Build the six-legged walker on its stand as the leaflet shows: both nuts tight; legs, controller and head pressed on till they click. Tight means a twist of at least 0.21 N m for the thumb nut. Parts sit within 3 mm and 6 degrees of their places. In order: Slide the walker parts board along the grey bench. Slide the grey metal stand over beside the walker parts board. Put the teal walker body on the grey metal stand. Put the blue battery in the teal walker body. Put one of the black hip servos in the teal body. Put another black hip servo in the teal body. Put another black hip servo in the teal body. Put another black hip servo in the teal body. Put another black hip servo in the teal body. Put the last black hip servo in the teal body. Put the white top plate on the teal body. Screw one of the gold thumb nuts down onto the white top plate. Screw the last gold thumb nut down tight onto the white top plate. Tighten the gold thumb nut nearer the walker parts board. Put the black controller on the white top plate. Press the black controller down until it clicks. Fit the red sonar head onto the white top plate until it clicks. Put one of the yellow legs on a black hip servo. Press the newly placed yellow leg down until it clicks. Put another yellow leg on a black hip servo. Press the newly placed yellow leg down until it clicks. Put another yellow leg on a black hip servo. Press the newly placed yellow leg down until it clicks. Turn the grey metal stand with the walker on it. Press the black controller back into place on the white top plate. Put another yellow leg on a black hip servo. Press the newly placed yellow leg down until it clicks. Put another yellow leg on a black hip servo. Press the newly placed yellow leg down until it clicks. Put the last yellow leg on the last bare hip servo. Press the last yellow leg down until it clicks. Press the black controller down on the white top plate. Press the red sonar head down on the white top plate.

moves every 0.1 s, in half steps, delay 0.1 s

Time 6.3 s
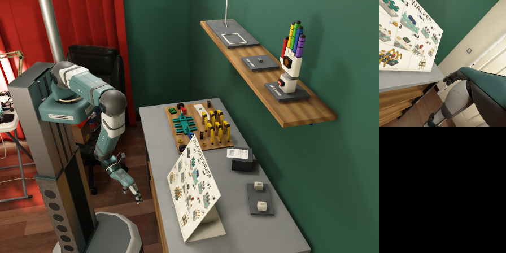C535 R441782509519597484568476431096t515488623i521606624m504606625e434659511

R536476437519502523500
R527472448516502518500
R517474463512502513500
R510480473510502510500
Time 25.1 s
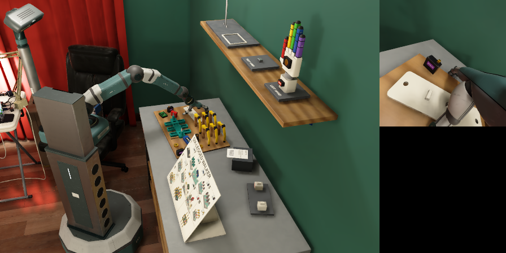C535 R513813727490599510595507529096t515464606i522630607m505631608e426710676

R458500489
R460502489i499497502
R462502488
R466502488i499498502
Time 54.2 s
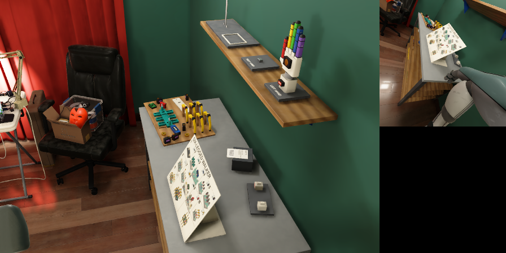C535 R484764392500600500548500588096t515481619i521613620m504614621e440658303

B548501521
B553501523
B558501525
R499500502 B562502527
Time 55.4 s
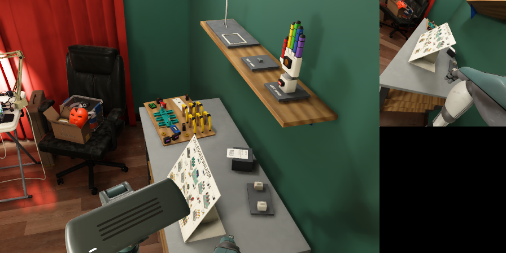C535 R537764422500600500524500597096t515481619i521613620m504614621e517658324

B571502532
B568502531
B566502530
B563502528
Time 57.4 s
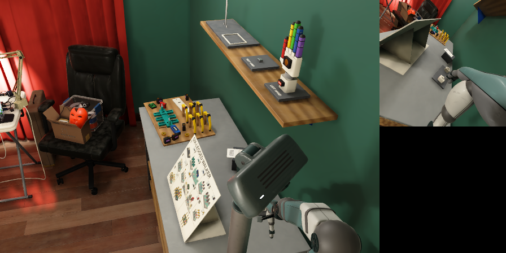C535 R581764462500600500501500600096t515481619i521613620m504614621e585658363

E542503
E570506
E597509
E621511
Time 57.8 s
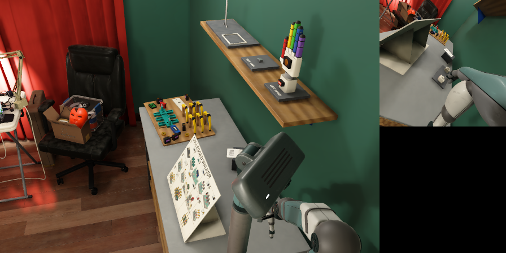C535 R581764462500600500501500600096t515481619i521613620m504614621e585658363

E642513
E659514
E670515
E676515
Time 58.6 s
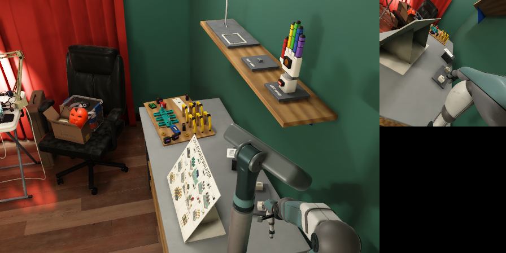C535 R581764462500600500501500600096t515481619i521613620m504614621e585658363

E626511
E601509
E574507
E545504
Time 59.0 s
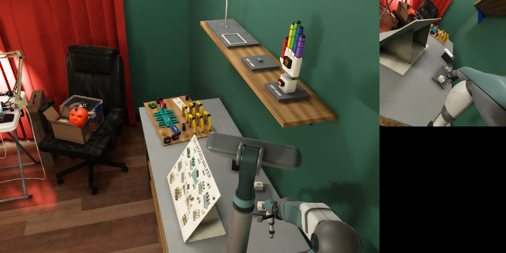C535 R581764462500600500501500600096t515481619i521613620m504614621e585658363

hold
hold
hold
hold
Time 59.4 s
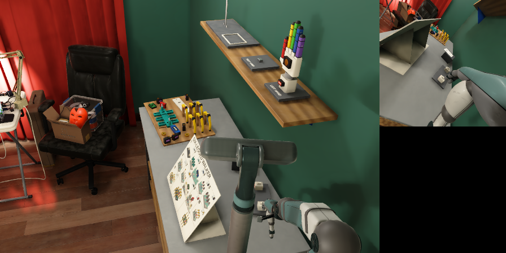C535 R581764462500600500501500600096t515481619i521613620m504614621e585658363

hold
hold
R504506516
R509512535500502500500
R515518555500504500500
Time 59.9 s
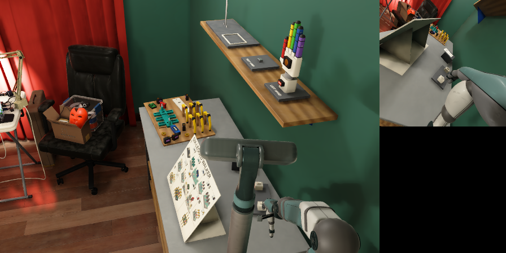C535 R582765464500600500501500600096t515481619i521613620m504614621e585658365

R519520569
R524524578502502498500
R526526584502502498500
R524528586502504498500
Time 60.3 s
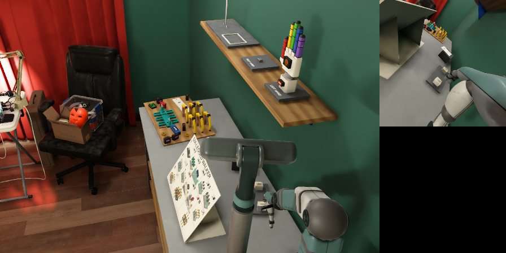C535 R586770479501600500503500600096t515481619i521613620m504614621e585659381

R524528586
R526526586
R526526586502502498500
R525526588
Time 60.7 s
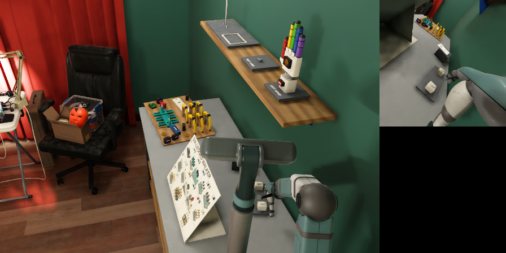C535 R591775498502600500505500600096t515481619i521613620m504614621e587665399

R524526586502502498500
R526528586
R526528586
R525526588
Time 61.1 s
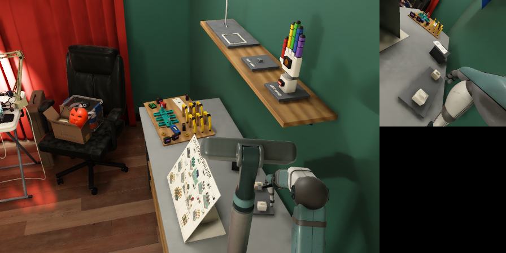C535 R596782517503600500506500600096t515481619i521613620m504614621e590675415

R524528584502502500500
R521536568
R515542549
R509540527
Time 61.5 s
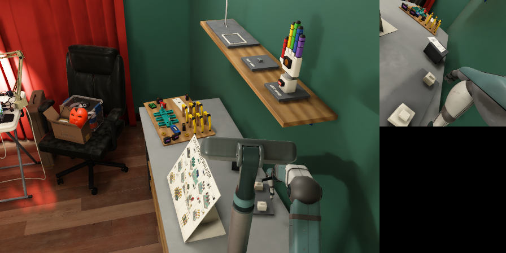C535 R601789533503600500507500600096t515481619i521613620m504614621e592687429

R505534512
R502520502
R500506500502498500500
hold
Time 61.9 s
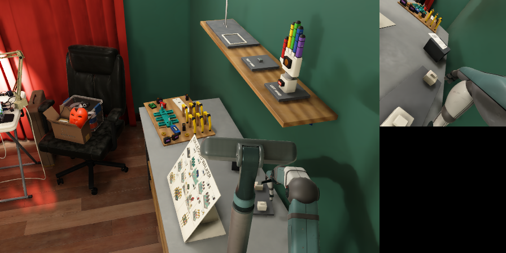C535 R601795535503600500507499600096t515481619i521613620m504614621e593693433

R500500500500500500500
hold
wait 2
R500518496
R500538496502502500500
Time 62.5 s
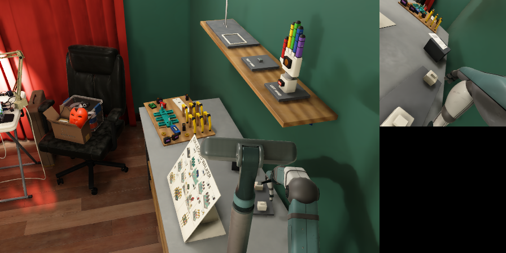C535 R601795535504600500507499600096t515481619i521613620m504614621e593693433

R500548496
R500546496
R496538496500500502500
R488528499
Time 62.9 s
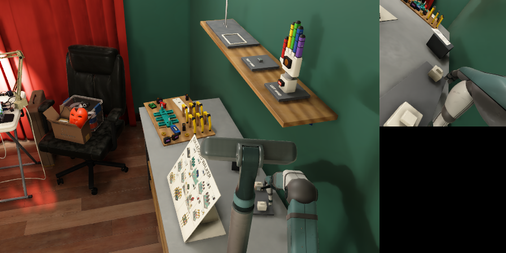C535 R601804535503600501507499600096t515481619i521613620m504614621e593697436

R480516502500498500500
R472504503500494500500
R464500501500492498500
R454502503500490498500i504501501
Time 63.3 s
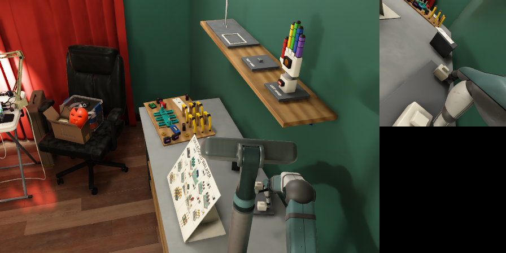C535 R599808535503600501507498600096t513481619i517612620m504614621e592699437

R450502501500488496500t505499501i507500501
R450502499500486496500t509499501
R452502499500486496500t512499501i508498501
R454502499500488496500t515500501i507498501
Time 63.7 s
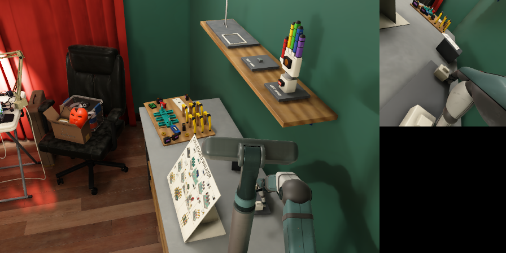C535 R591807536504600501500499600096t506481618i516614619m504614621e589699438

R456502500502488496500t516500501i507498501
R458504500502488496500t517500501i508498501
R460504500500488496500t517500501i508499501
R460504498500490496500t518500501i509499501
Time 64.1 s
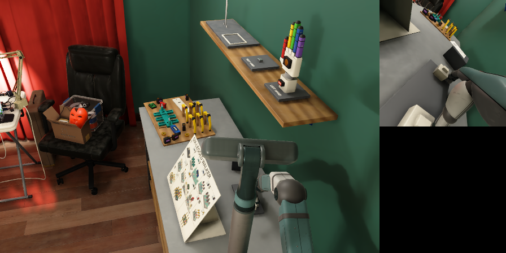C535 R582807536506600502492498600096t509480618i518612620m504614621e585700438

R462504500502490496500t517501501
R460504500502490496500i508499501
R460504500502490496500t515503501
R460504500502490498500
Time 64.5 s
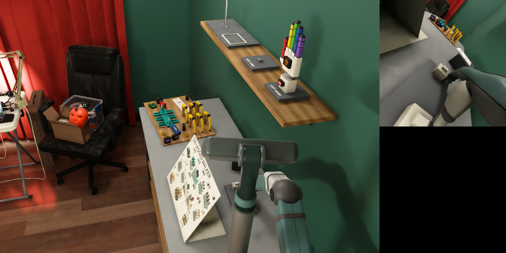C535 R574807536507600502485499599096t515479619i521612620m504614621e581700438

R460506498
R462506498500496500500t513503501
R464506498500498502500t513504501i506500500
R468504499500498502500
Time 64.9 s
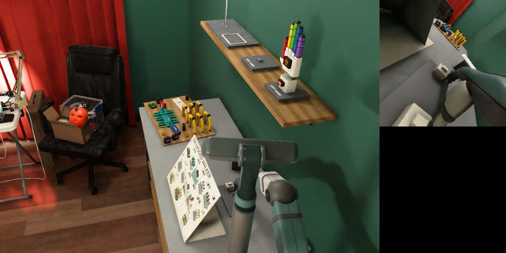C535 R566807536507600503481499598096t516479619i522612621m504614621e578700438

R480504500t513504501
R492504501i505500500
Rt511503501
hold
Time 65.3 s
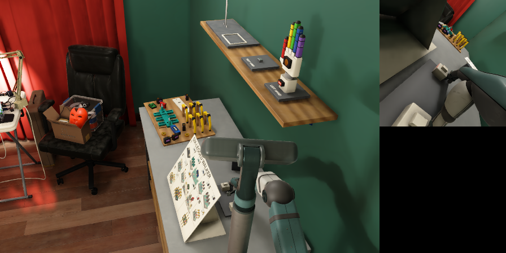C535 R561807536505600502480499598096t517481619i523612621m504614621e576701438

Rt510502501i503500500
Rt509502501
hold
R504504500t508503501
R506504501t503506503i500495503m500495503
R517498504t499505503i499495503
R529492505502504498500t498505503i498493504m500495503
R534488499502510504500t498505503i499493503m500494502
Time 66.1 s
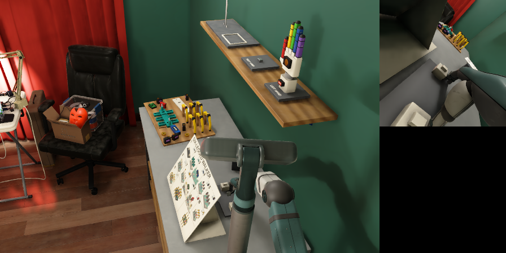C535 R562807536506600502480499598096t517483621i523610622m504610624e576701438

R529486487503514508500t498504502i499494502m500494501
R518488480503516510500t499506502i500495501m500495500
R512490479503518512500t500505501i500495500m500495500
R512492479503518514500t500503501i500495500m500495500
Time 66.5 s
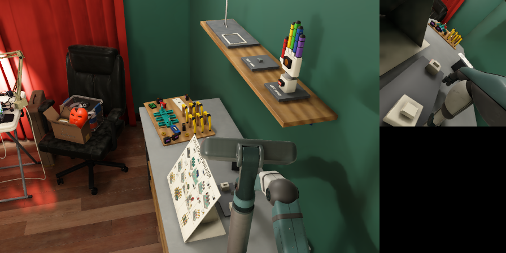C535 R567805534502600504489496599096t515489623i521602625m504603625e579697436

R510492479503518514500t500507500i500495500m500494500
R508492479501518514500t500506500i500495500m500495500
R508490479501518514500t500505500i500495500m500495500
R508492479503516514500t500505500i500495500m500495500
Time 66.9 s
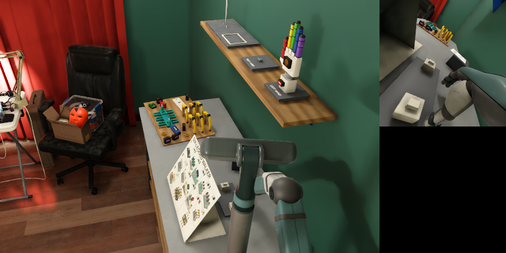C535 R569803530492599506503494600085t515496624i521595625m504597625e580693433

R508492479503516514500t500506500i500495500m500495500
R510492477503518514500i500495500m500495500
R510492477503518514500t500505500i500495500m500495500
R508494477503516514500t500505500i500495500m500495500
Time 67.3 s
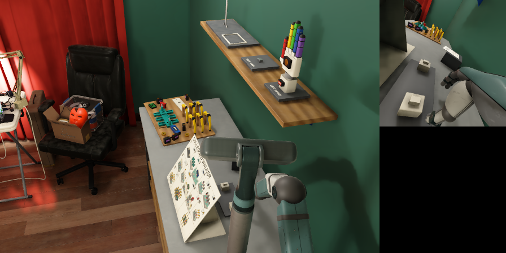C535 R570801526483598511517492598072t515502624i521588625m504591625e581689430

R508494479503516514500t500505500i500495500m500495500
R506494477504516516500t500505500i500495500m500495500
R504496476504516516500t500505500i500495500m500495500
R501496474506516516500t500505500i500495500m500495500
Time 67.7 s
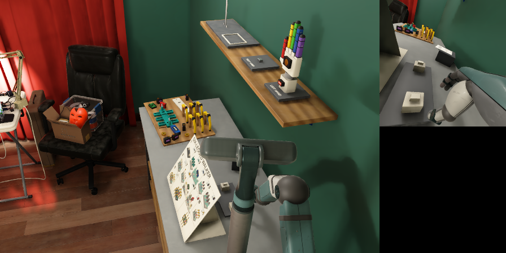C535 R571800521474595516530492595061t515508624i521582625m504585625e582685427

R499500472508514515500t500505500i500495500m500495500
R497502472508514515500t500505500i500495500m500495500
R493502473508512515500t500504500i500495500m500495500
R489504471510510515500t500504500i500495500m500495500
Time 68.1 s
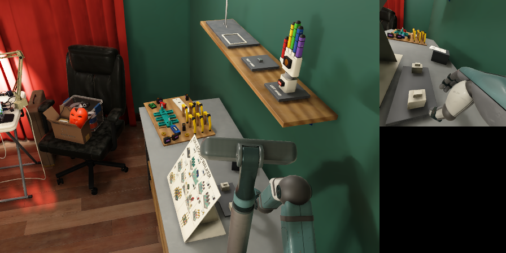C535 R571799516465591524541492591049t515514624i521576625m504579625e582683425

R489506471510510515500t500504500i500495500m500495500
R489508473510510515500t500504500i500495500m500495500
R488508475510508515500t500504500i500495500m500495500
R487506473510508515500t500504500i500495500m500495500
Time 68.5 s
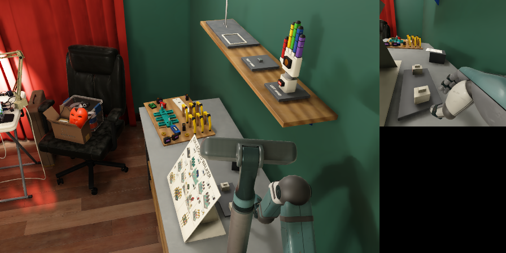C535 R569800510458584534549490586038t515518624i521570625m504572625e582683425

R487506473510508515500t500504500i500495500m500495500
R488508475510508515500t500504500i500495500m500495500
R488510477510508515500t500505500i500495500m500495500
R484512481510506515500t500505500i500495500m500495500
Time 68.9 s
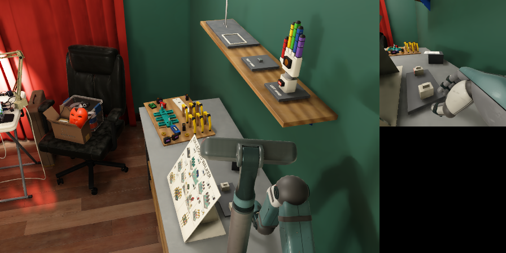C535 R566801505451576542555490583027t516523624i521564625m505566625e580684426

R481514486510504515500t500505500i500495500m500495500
R479518492511502513500t500505500i500494500m500495500
R480520498511502511500t499505500i500494500m500495500
R482518502509500509500t499505500i500494500m500495500
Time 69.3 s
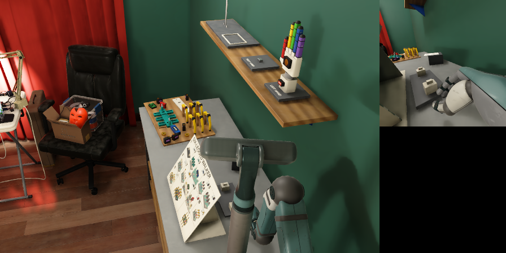C535 R562804502445567549559490580015t516529624i521558626m505560625e578688430

R486514501509500507500t500505500i500495500m500495500
R490508501t500505500m500495500
Rt500505500m500495500
R500500500500500502500t500505500
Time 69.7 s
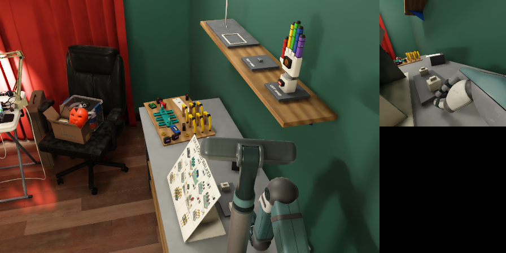C535 R559806503441561553560489579003t515535624i521552626m505554625e576694434

Rt500505500
R500500498500500500500t500505500
R500502500t500505498i500496498m500498499
R501508510t501510496i499493497m500497498
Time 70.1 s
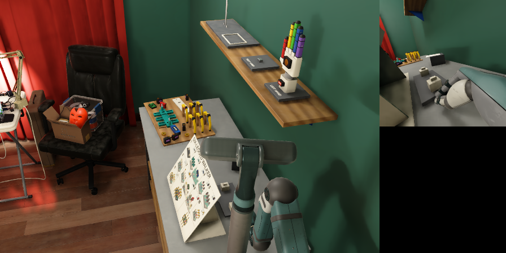C535 R559806502441561553560489579000t515540625i521551626m505550625e576694434

R500514518t501511496i499492497m500497498
R498512524t501504499i500497499m500499500
R496508524t501502499i500497499
R497504526
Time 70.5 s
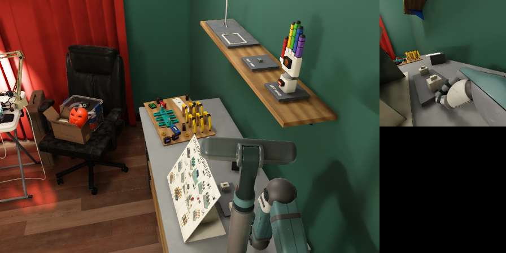C535 R558809506441561553560489579000t515542624i521550626m504549625e576696435

R495502531i500498499m500501500
R490502539t500504499
R484502546500498500500t500508498i499494498m500505503
R483502548
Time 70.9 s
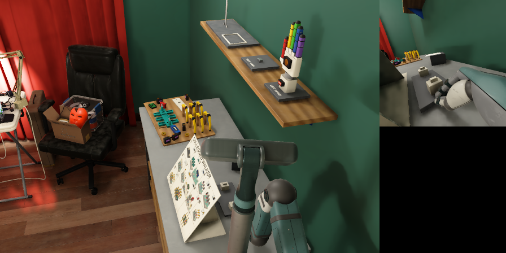C535 R558809510441561553560489579000t516538625i521549625m505540620e576697436

R483504550i499494498
R483506548
R483506552
R483508554
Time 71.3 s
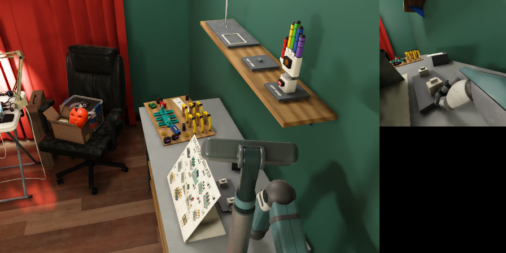C535 R557808517441561552560490580000t515536625i521547624m505539620e576699437

R486508544500498500500
R488508541
R486508546
R486510544
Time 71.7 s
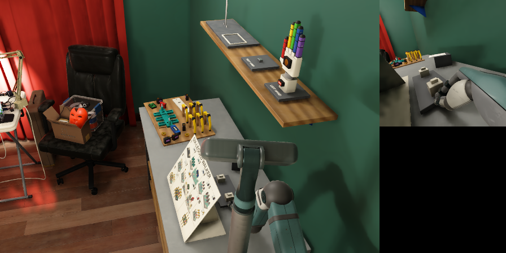C535 R554808525441561552559489580000t516537625i521547624m505540620e575701438

R488510537
R491508527
hold
hold
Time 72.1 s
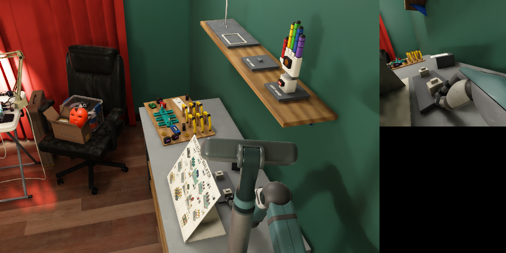C535 R553808531440561552559489580000t516537625i521547624m505540620e575704440

hold
hold
R492510523
R488512537
R485514548
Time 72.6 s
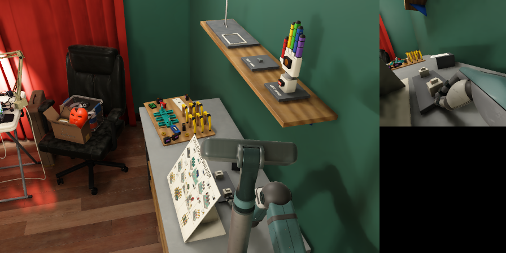C535 R553808531440561552559489580000t515536625i521547624m505540620e575704440

R485518554
R491518549500500500500
R492518545
R493518549
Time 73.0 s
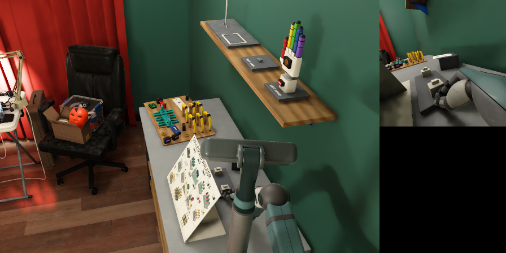C535 R550808539440561551558489581000t516535625i521546624m505539620e574707441

R491518549
R492518547500500500500
R490518547
R490518547
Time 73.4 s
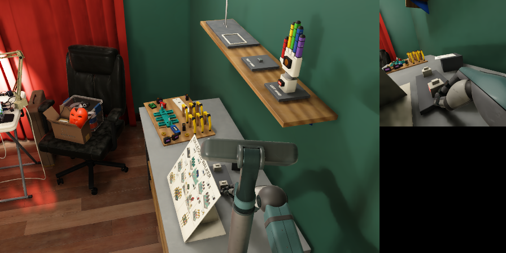C535 R549808546440561551558489581000t516535626i521546624m505539619e573712443

R490518547
R490518545500500500500
R492518541
R495518529
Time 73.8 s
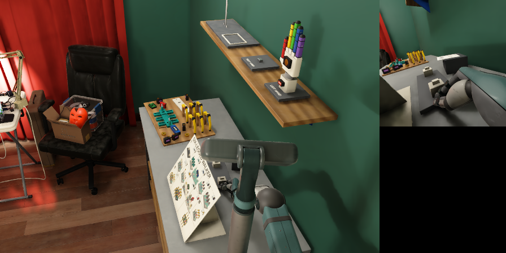C535 R547808554440561551558489581000t516535626i521546624m505538619e573717445

hold
hold
hold
hold
R500516498
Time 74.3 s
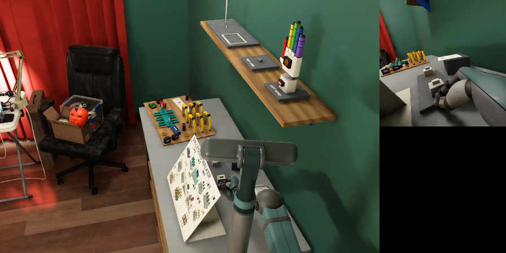C535 R546808556440561551558489581000t516535626i521546624m505538619e573718445

R505514485
R508512475t500509497i500500499m499510505
R511512471t500509497i500499499m499507503
R518502482500502500500t500511496i499496498m500503501
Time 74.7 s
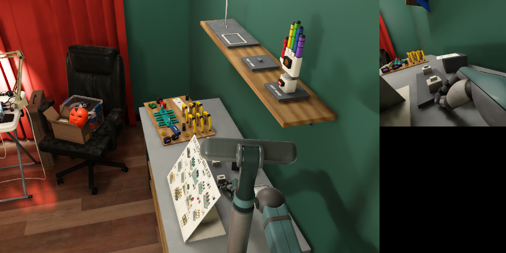C535 R548809552440561551558489581000t516539625i521549625m505546623e573716445

R525500494500504500500t501511496i499494498
R523500508t501511496
R514502519500502500500t501512496i499492497m500499500
R504502524t501513496
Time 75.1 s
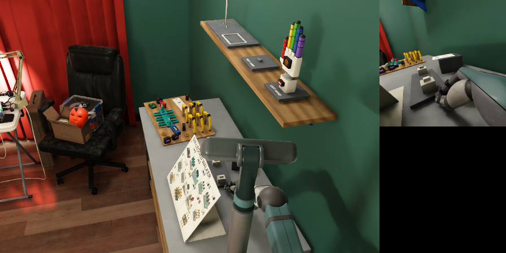C535 R552809552441561552560489580000t515541624i521550625m505547623e575715444

R498502524t501510497i500494497
R495506531t501504498i501501500m500503501
R490508537i501503501m499505502
R488508541t501505498
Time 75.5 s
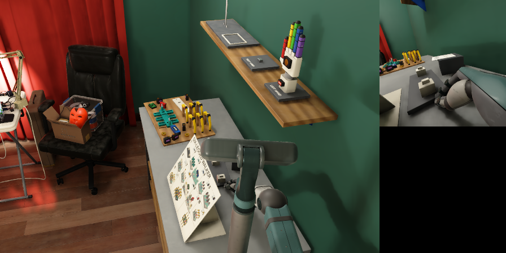C535 R553810556441562552560490579000t514537625i521544623m505543621e575718446

R485508548i501506502
R485508550502498500500
R485508550
R487508550504500502500t501506498
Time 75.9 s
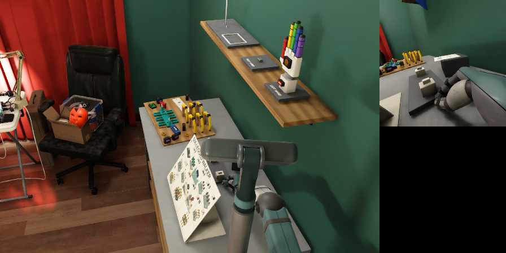C535 R551810563441561552560489580000t514535625i521543622m505542620e575724447

R487508548i501508503
R487508548504498500500
R485508548504498500500i502509504
R487508550t500506498
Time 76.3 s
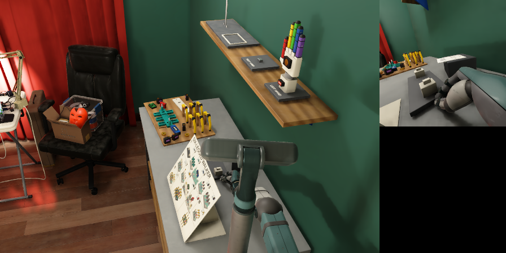C535 R549810571440560553559488580000t514535624i520543621m505542620e574732449

R487508550504500500500
R486508546506500499500t500505498
R488508541i502510504
R491508529
